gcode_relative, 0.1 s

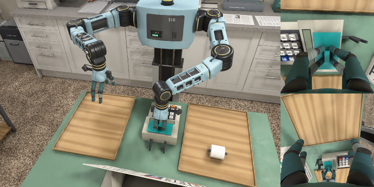R 497 -226 236, 0 0 -100, -99 13 0, 112, tips 19 -66 131, 19 66 131, -19 66 131, -19 -66 131. L 528 57 87, 0 0 -100, 100 -1 0, 7, tips 19 11 131, 19 -12 130, -19 -13 131, -19 12 131. Base. Camera 1225 159 909, -73 -20 -66, -24 97 -4

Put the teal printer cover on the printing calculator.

T2 G91 G1 X-0.4 Y0.8 Z-0.3 A0.0 B0.0 C0.0 S0.0
